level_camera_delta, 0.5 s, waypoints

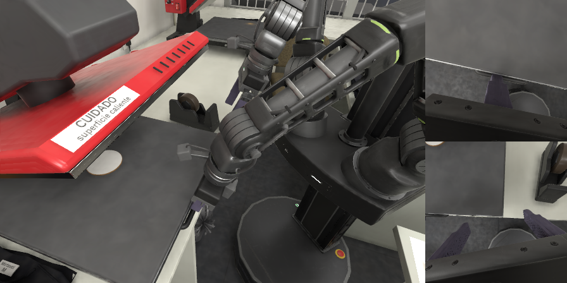R 61 375 565, -37 93 2, 7 0 100, 110. L -24 482 319, -31 94 11, 32 0 95, 0. Camera 599, 2 66 75, 100 -3 0

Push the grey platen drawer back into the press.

R498501501 L539489487500500502540
